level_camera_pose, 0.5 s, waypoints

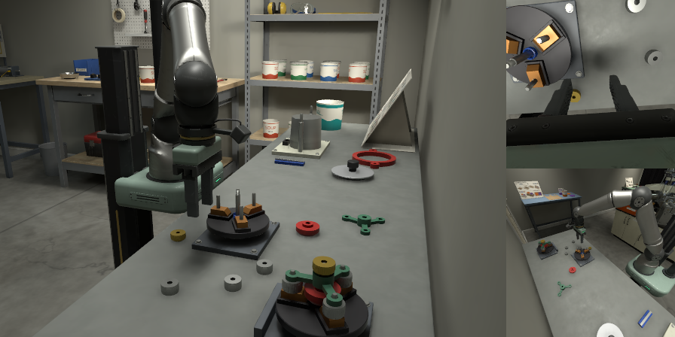R -98 312 755, 0 100 0, -32 0 -95, 51. Base. Camera 1271, 0 30 95, 100 0 0
R476578439500600500468500405051 B500500500

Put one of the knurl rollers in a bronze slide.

R465594410500600500468500405051
